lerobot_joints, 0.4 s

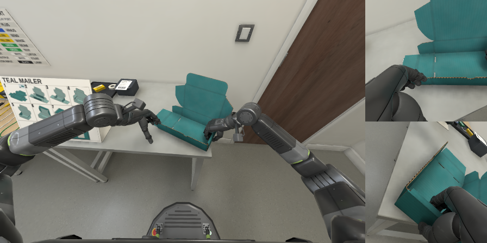R joints 42 42 -42 109 70 -76 -20, 430 -143 874, -2 -5 -100, 39 92 -5, 3, tips 17 41 122, 20 60 124, 4 59 125, -12 57 120, -27 59 109. L joints 65 57 -61 129 63 -71 72, 403 122 976, -14 -39 -91, -99 10 11, 93, tips 15 7 124, 21 -101 126, 4 -100 125, -13 -101 122, -28 -100 105. Torso joints 294. Base. Camera 92 1 1383, 67 1 -75, 1 -100 0
{"right_j1.pos": 42.0, "right_j2.pos": 42.3, "right_j3.pos": -41.7, "right_j4.pos": 109.3, "right_j5.pos": 70.5, "right_j6.pos": -76.4, "right_j7.pos": -20.5, "right_grip.pos": 4, "right_thumb_x.pos": 16.5, "right_thumb_y.pos": 41.0, "right_thumb_z.pos": 121.7, "right_index_x.pos": 20.3, "right_index_y.pos": 60.0, "right_index_z.pos": 124.0, "right_middle_x.pos": 4.5, "right_middle_y.pos": 58.6, "right_middle_z.pos": 124.5, "right_ring_x.pos": -12.4, "right_ring_y.pos": 57.1, "right_ring_z.pos": 120.5, "right_little_x.pos": -27.5, "right_little_y.pos": 58.9, "right_little_z.pos": 109.1, "left_j1.pos": 64.6, "left_j2.pos": 56.7, "left_j3.pos": -60.8, "left_j4.pos": 129.4, "left_j5.pos": 62.9, "left_j6.pos": -71.2, "left_j7.pos": 72.3, "left_grip.pos": 97, "left_thumb_x.pos": 14.7, "left_thumb_y.pos": 7.4, "left_thumb_z.pos": 124.1, "left_index_x.pos": 21.3, "left_index_y.pos": -100.9, "left_index_z.pos": 125.6, "left_middle_x.pos": 4.1, "left_middle_y.pos": -100.4, "left_middle_z.pos": 125.5, "left_ring_x.pos": -12.8, "left_ring_y.pos": -101.1, "left_ring_z.pos": 121.9, "left_little_x.pos": -27.6, "left_little_y.pos": -99.8, "left_little_z.pos": 104.7, "t1.pos": 294.4, "forward.pos": 0.0, "left.pos": 0.0, "turn_left.pos": 0.0}

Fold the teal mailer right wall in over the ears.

{"right_j1.pos": 44.5, "right_j2.pos": 40.2, "right_j3.pos": -42.6, "right_j4.pos": 104.5, "right_j5.pos": 74.3, "right_j6.pos": -78.0, "right_j7.pos": -28.5, "right_grip.pos": 0, "right_thumb_x.pos": 17.6, "right_thumb_y.pos": 64.3, "right_thumb_z.pos": 110.5, "right_index_x.pos": 19.9, "right_index_y.pos": 44.5, "right_index_z.pos": 118.0, "right_middle_x.pos": 4.4, "right_middle_y.pos": 49.6, "right_middle_z.pos": 120.1, "right_ring_x.pos": -11.6, "right_ring_y.pos": 54.2, "right_ring_z.pos": 119.1, "right_little_x.pos": -27.6, "right_little_y.pos": 59.1, "right_little_z.pos": 109.1, "left_j1.pos": 53.3, "left_j2.pos": 71.7, "left_j3.pos": -56.4, "left_j4.pos": 133.9, "left_j5.pos": 62.1, "left_j6.pos": -50.7, "left_j7.pos": 75.8, "left_grip.pos": 100, "left_thumb_x.pos": 15.2, "left_thumb_y.pos": 11.9, "left_thumb_z.pos": 123.0, "left_index_x.pos": 21.4, "left_index_y.pos": -105.4, "left_index_z.pos": 124.4, "left_middle_x.pos": 4.1, "left_middle_y.pos": -106.8, "left_middle_z.pos": 125.5, "left_ring_x.pos": -12.8, "left_ring_y.pos": -106.5, "left_ring_z.pos": 121.9, "left_little_x.pos": -28.6, "left_little_y.pos": -104.2, "left_little_z.pos": 102.0, "t1.pos": 294.4, "forward.pos": -0.1, "left.pos": 0.0, "turn_left.pos": 0.0}
